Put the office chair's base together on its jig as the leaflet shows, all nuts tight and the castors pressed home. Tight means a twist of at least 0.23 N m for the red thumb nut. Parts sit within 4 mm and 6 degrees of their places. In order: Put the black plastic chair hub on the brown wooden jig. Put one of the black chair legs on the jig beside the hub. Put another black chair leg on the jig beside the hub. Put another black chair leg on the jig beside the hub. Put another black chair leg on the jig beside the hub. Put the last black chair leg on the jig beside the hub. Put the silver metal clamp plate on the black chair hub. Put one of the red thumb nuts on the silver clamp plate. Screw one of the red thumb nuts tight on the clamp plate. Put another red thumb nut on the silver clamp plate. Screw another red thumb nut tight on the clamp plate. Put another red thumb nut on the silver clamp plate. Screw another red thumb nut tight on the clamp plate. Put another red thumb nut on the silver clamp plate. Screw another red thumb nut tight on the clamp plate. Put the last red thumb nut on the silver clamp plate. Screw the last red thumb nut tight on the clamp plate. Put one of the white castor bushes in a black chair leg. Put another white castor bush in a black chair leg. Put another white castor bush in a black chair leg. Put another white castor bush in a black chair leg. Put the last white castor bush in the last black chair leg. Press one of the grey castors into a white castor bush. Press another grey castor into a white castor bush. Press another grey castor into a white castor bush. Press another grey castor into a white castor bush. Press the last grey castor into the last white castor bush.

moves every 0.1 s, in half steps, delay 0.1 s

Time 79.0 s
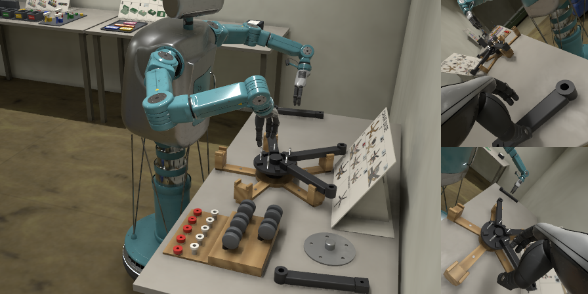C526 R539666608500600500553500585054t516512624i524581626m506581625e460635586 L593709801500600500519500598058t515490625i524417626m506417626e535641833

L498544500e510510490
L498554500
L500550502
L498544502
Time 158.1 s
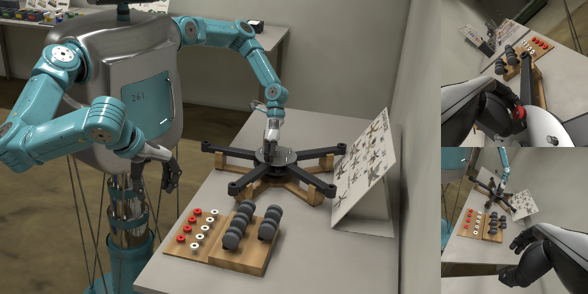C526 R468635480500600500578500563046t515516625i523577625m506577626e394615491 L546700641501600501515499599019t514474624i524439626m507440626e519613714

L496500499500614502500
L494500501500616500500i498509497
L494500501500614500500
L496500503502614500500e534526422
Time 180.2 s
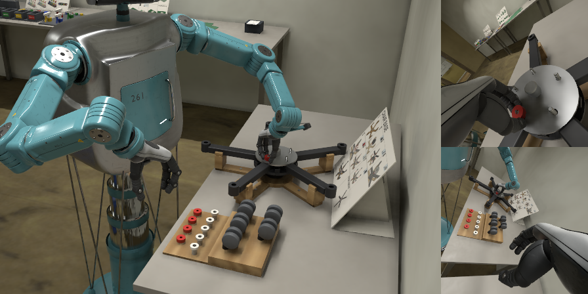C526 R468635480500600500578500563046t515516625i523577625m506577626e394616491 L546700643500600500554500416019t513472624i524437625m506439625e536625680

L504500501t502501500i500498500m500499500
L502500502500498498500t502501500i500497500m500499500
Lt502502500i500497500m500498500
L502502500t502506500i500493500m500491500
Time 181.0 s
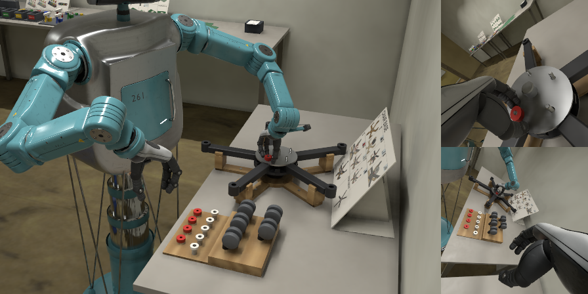C526 R468635480500600500578500563046t515516625i523577625m506577626e394616491 L546701643500600500546500411037t515480624i524428625m507427625e536624679

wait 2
L496500501500452500500
L494500501500404500500
L496500501500382500500
L500500498498382500500e489494541
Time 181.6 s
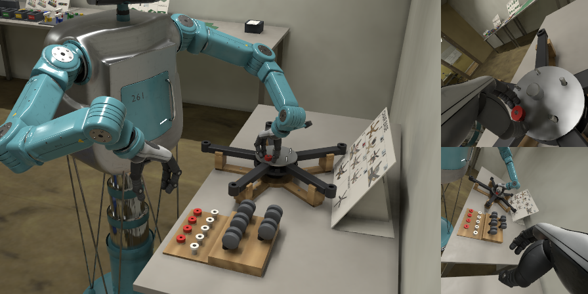C526 R468635480500600500578500563046t515516625i523577625m506577626e394616491 L546701643500600500573500432036t515479624i524428625m506428625e535625681

L502500498498382500500
L502498498498380500500
L500500500500380500500
L500500500500380500500t500498500i500502500m500502500
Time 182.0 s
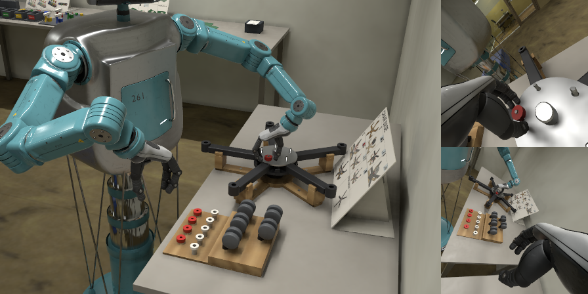C526 R468635480500600500578500563046t515516625i523577625m506577626e394616491 L546701643500600500599500512036t515479624i524428625m506428625e532623691

L500500500498382500500t500496500i500505500m500504500
L500498500498384498500m500504500e463448574
L500498500498390498500t500496500i500505500m500504500
L500498498498398498500i500505500m500504500
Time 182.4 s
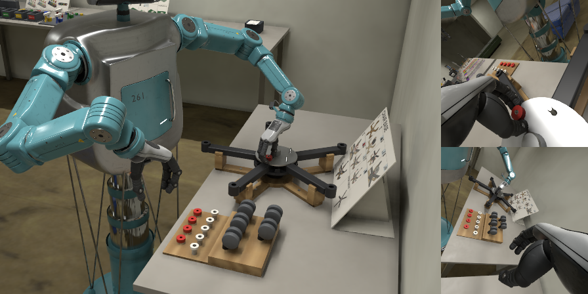C526 R468635480500600500578500563046t515516625i523577625m506577626e394616491 L546701643500600501555499583030t515476624i524432625m506431625e525616707

L497500496498424500500t500497500i500505500m500504500
L497498496498464500500t500500501i500505500m500504500
Lt500501500i500505500m500504500
Li500501500m500504500
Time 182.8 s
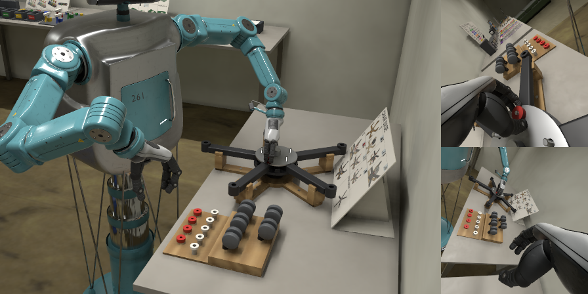C526 R468635480500600500578500563046t515516625i523577625m506577626e394616491 L546700642499600501504499600023t515475624i524437626m506436625e520609714

L500502500500524498500m500504501
L500502500500564500500t501495499i499503499m500500499
L502502500500594500500t501489498i499506498m500502498
L502500498498610500500t501486497i499508498m500504497
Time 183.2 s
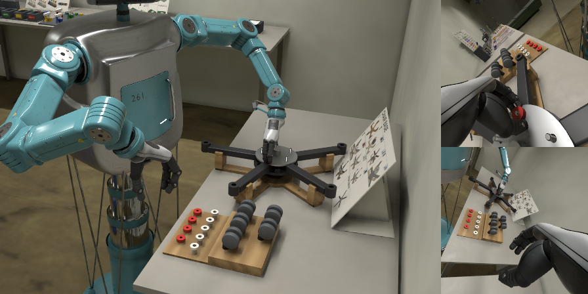C526 R468635480500600500578500563046t515516625i523577625m506577626e394616491 L546700642500600501525499597022t515476624i524438626m506439626e522612712

L502500498500616500500t500486497e541544427
L502500498502620500500t499485496i499509497m500505498
L500500498502620500500
L500500500502620500500i498510497
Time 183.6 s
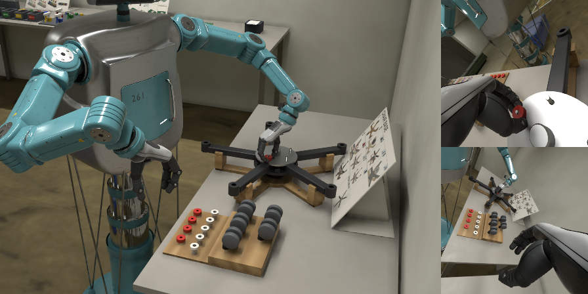C526 R468635480500600500578500563046t515516625i523577625m506577626e394616491 L546701642500600499588500547020t516473624i524438626m507439624e529621698

L502500500502620498500t499486497e527512428
L502500500502620498500
L504500501500620498500
L504502501500622500500
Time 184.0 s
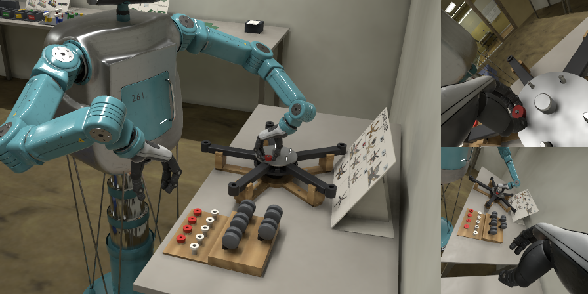C526 R468635480500600500578500563046t515516625i523577625m506577626e394615491 L546701643500600500593500463019t515473624i524438626m507439624e534624684

L506502499502606498500t500492498i499507498m500503499
L506502499502562498500t501498500i500501500m500501500
L504500497500522498500t501501500i500499500m500500499
Lt501502500i500498500m500499500
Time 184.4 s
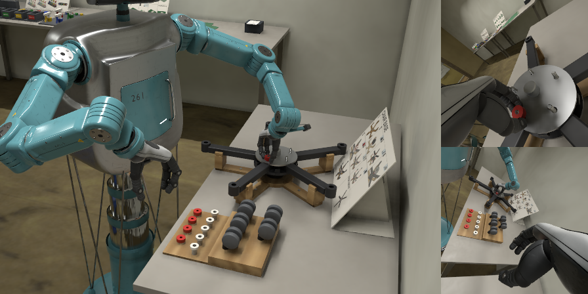C526 R468635480500600500578500563046t515516625i523577625m506577626e394616491 L546701643499600500550501413020t514473624i525438626m507438625e536625679

L504502499t501502500i500498500m500499500
Lt500503500i500498500m500498500
Lt500506500i500491499m500493500
Lt500504500i499490499m500491500
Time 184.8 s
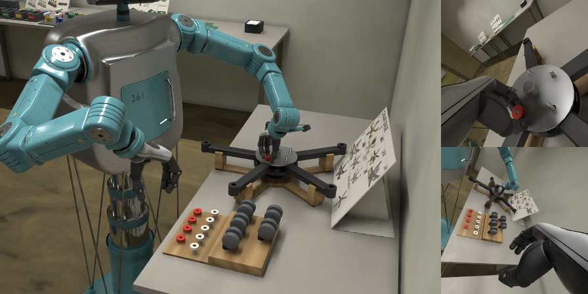C526 R468635480500600500578500563046t515516625i523577625m506577626e394616491 L546700643499600500546500411025t515475624i525435626m507435625e536625679

Lt500502500i499490499
Li499498500m500497500
Li500502500
Lm500501500
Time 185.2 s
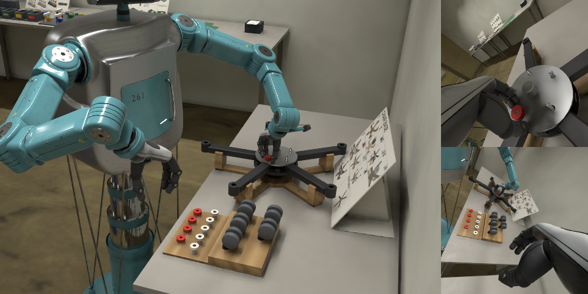C526 R468635480500600500578500563046t515516625i523577625m506577626e394616491 L546701643500600500546500411038t515479624i524425625m507427625e536625679

hold
hold
L498500500500454500500e501496504
L496500503500406500500t500497500i500502500m500502500
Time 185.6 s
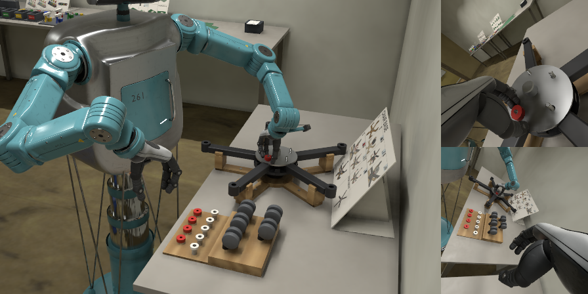C526 R468635480500600500578500563046t515516625i523577625m506577626e394616491 L546701643500600500549500413037t515479624i524427625m507428625e536625679

L498500502500386500500t500495500i500505500m500504500
L498500500500384500500t500495500m500504500
L498500500500384500500t500495500i500505500m500504500
L498500500500392500500t500496500i500505500m500504500
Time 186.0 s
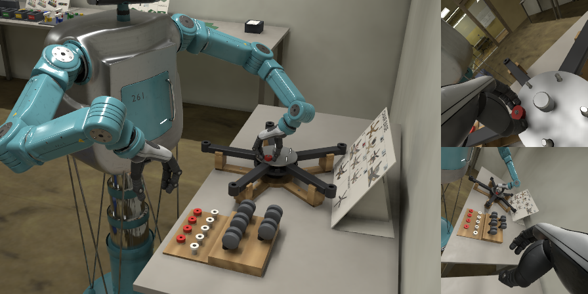C526 R468635480500600500578500563046t515516625i523577625m506577626e394616491 L546701643501600500597499477028t515475624i524432625m507432625e534625685

L498500500500432500500t500501500i500505500m500504500
L498500500498474500500i500505500m500504500
Li500505500m500505500
L500500500500508500500i499500500m500505500
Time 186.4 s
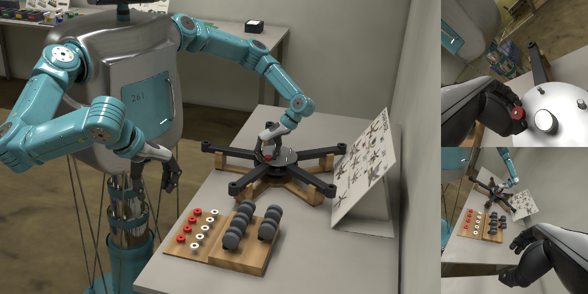C526 R468635480500600500578500563046t515516625i523577625m506577626e394616491 L545701643500600500598500518024t514476625i524437626m507436625e531623693

L502500500500548500500t501495499i499501499m500501499e514502469
L504502499500590500500t501490498i499504498m499502498
L506500499500612500500
L506500499500616500500t499491498i500505499m500504499
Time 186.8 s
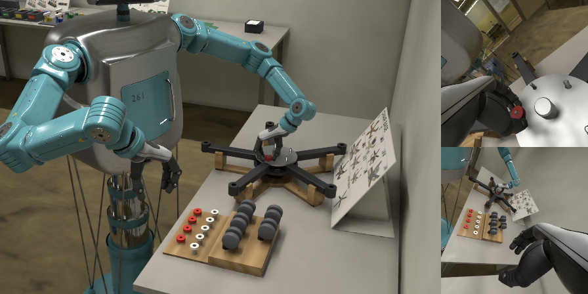C526 R468635480500600500578500563046t515516625i523577625m506577626e394616491 L546701643500600500597500475021t516473624i523438625m506437625e533624688

L506500499502616500500t499491498i499507498m500506498e514496459
L506500499502610500500t499493499i499505499m500505499
L506500499500570500500t500498499i500502499m500502499
L504500499500528498500t501501500i500499500m500500499
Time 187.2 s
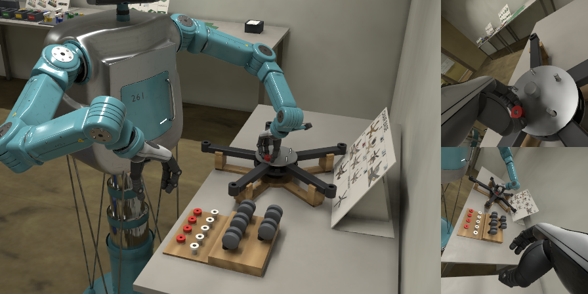C526 R468635480500600500578500563046t515516625i523577625m506577626e394616491 L546701643499600500551500414020t515472624i524437625m506436625e536624679

Lt501502500i500498500m500499499
Lt501503500i500498500m500499500
L502500500500498500500t501503500i500497500m500498500
Lt500506500i500493500m500494500
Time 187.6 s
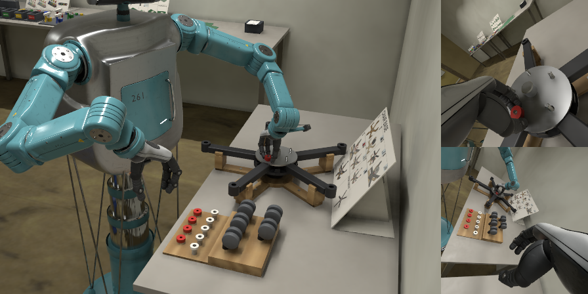C526 R468635480500600500578500563046t515516625i523577625m506577626e394616491 L547701643500600500546500411025t516474624i524435625m506434625e536624679

L500500500t499503500m500493500
Lt499502500i500495500m500495500
Lm500499500
hold
hold
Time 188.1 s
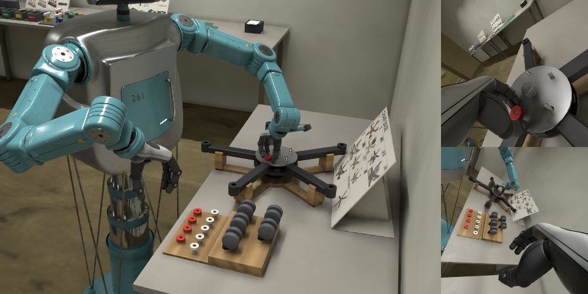C526 R468635480500600500578500563046t515516625i523577625m506577626e394616491 L547701643500600500546500411036t515478624i524428625m506427625e536624679

L496498501500452500500
L492498502500404500500
L494500501500382500500
L498500498500382500500
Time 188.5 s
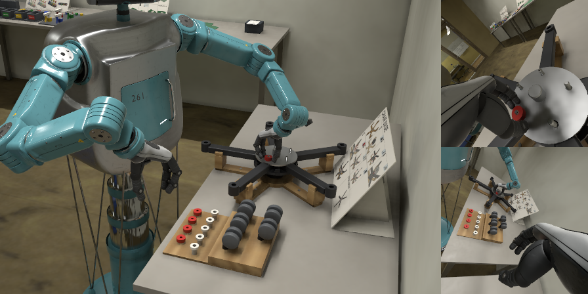C526 R468635480500600500578500563046t515516625i523577625m506577626e394616491 L546700643500600500573500432036t515478624i524428625m506428625e535625681

L500498500498382500500e484488554
L500498500498380500500
L500498500498380500500
L500500500498382500500
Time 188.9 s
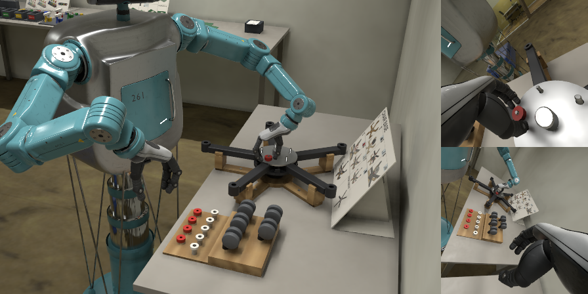C526 R468635480500600500578500563046t515516625i523577625m506577626e394615491 L546700643500600501597500523036t515478624i524428625m506428625e532623692

L502500500498382500500
L502500498498382500500
L502498498500388500500
L502498498500396498500
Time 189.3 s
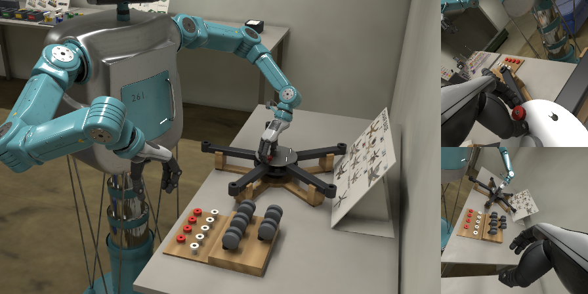C526 R468635480500600500578500563046t515516625i523577625m506577626e394615491 L546700642500600501546499589036t515478624i524428625m506428625e524616708

L500500498498426498500
L497500496496466499500
L498500498
hold
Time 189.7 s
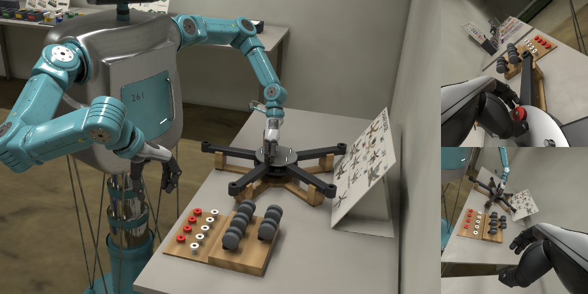C526 R468635480500600500578500563046t515516625i523577625m506577626e394615491 L546700642500600500504500600036t515478624i524428625m506428625e520610714

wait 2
L500500498
Lt500498500i500503500m500502500
Lt500496500i500505500m500505500
Lt500496500
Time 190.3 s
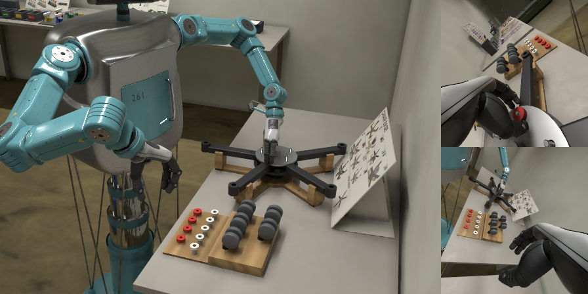C526 R468635480500600500578500563046t515516625i523577625m506577626e394615491 L546700642500600500505500600035t515478624i524428625m506428625e520610714

Lt500496500i500505500m500505500
Lt500502500i500505500m500505500
Li500505500m500505500
Li500505500m500505500
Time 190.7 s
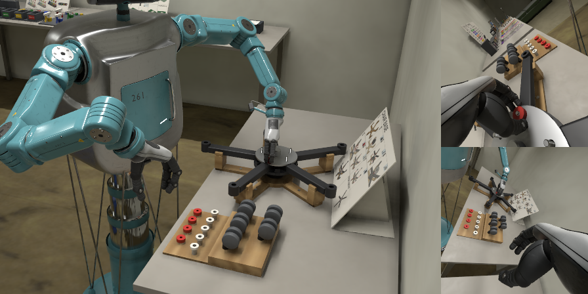C526 R468635480500600500578500563046t515516625i523577625m506577626e394615491 L546700642500600500505500600026t515476624i524435625m506435625e520610714

Li500505500m500505500
Li500505500m500505500
L500500500t500499500i500501500m500501500
Lt501489498i499505498m500504498
Lt502478494i498510496m499509495
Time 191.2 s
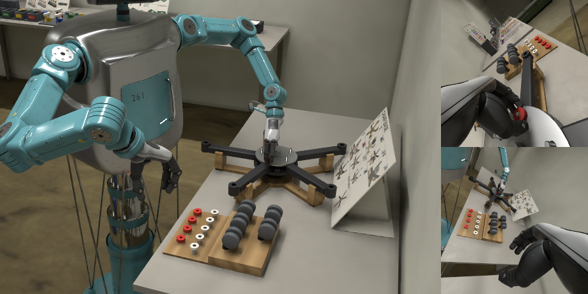C526 R468635480500600500578500563046t515516625i523577625m506577626e394615491 L546700642500600500505500600023t515477624i524439626m506440626e520610714

L500500502502504500500t502472491i497514494m499513493
L502500500502530500500
L504500497500558500500t503473491i497515494m500513494e519522474
L504498497498572500500t502474491
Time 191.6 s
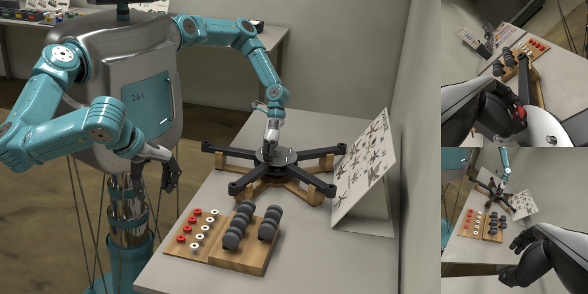C526 R468635480500600500578500563046t515516625i523577625m506577626e394615491 L546700642500600501519499598018t516474624i524440625m506442624e521611714

L504498497500576500500
L504500497500578500500
L502500498500578500500
L502500498500576500500t498473491m499511495
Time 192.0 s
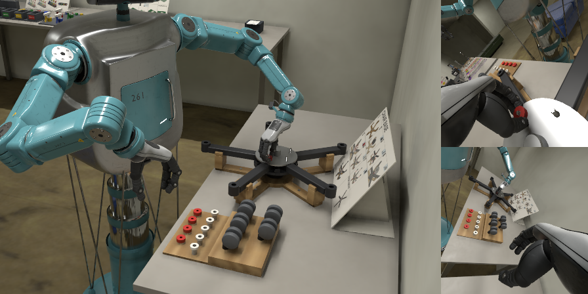C526 R468635480500600500578500563046t515516625i523577625m506577626e394615491 L546700642500600500568500574018t519474624i525440625m506443624e525617706

L502500500500570500500
L502500500500546500500
Lt496474491
L504500497
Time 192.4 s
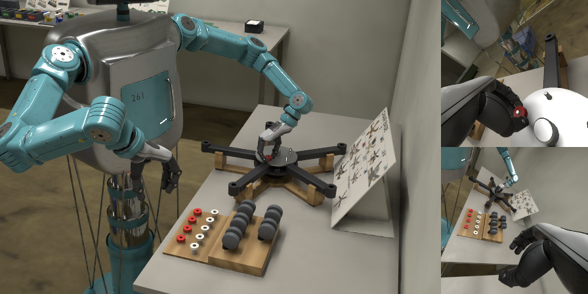C526 R468635480500600500578500563046t515516625i523577625m506577626e394615491 L546700642499600500591501542017t519473624i525439625m506443624e529622697

hold
L502500498500508498500
L498500502500540498500t495475491
L495500505500568498500e519506462
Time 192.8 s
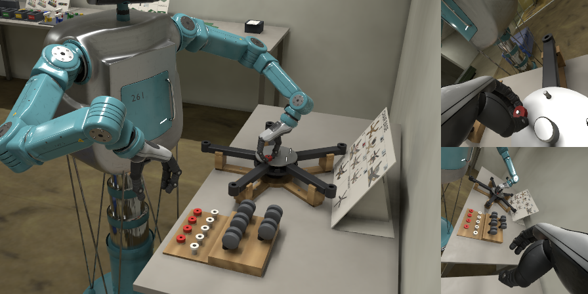C526 R468635480500600500578500563046t515516625i523577625m506577626e394615491 L546700642500600500593500536017t519473624i525439625m506443624e530622696

L497500505502554500500
hold
Lt494474491m500510495
L498500502500502500500
